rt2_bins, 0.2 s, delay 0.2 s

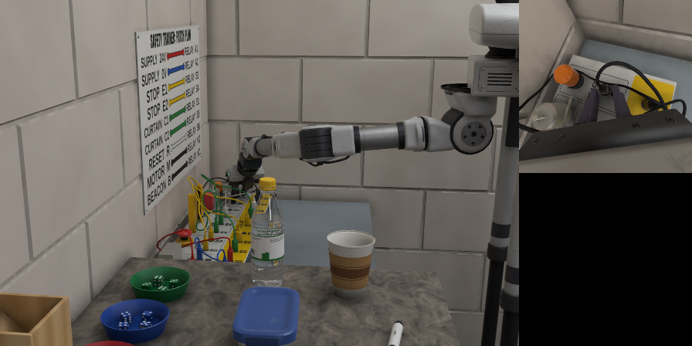R 906 -309 59, 37 -50 -79, -81 -59 -1, 25. Base. Camera 363 1634 641, 23 -94 -25, -97 -24 0

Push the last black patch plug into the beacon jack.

0 124 133 137 128 128 128 197 128 128 128
